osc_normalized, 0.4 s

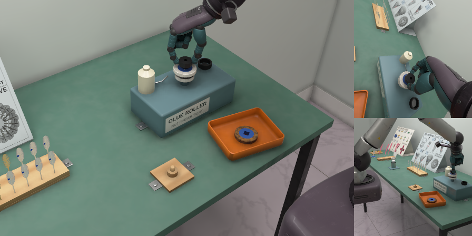R 615 61 147, 0 0 -100, 58 81 0, 15, tips 11 26 125, 19 67 125, 7 45 70, -10 42 61, -22 41 55. Camera -167 581 791, 63 -41 -66, -51 -86 4

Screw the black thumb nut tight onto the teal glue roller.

[0.002, -0.002, -0.001, 0.000, 0.000, 0.000, 0.58, -0.007, -0.119, 0.023, -0.021, 0.116, 0.026, 0.000, 0.000, 0.000, 0.000, 0.000, 0.000, 0.000, 0.000, 0.000]
